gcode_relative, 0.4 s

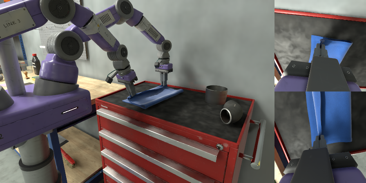R 141 439 50, 4 36 -93, 100 -9 0, 4. L 175 699 46, 0 5 -100, 100 -10 -1, 5. Camera 672 -180 328, -59 74 -32, 78 62 -2

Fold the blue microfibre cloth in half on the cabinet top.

T1 G91 G1 X-13.0 Y2.9 Z-12.2 A0.0 B0.0 C0.0 S6.4
T2 G91 G1 X-9.4 Y2.9 Z-12.5 A0.0 B-0.3 C0.3 S7.1
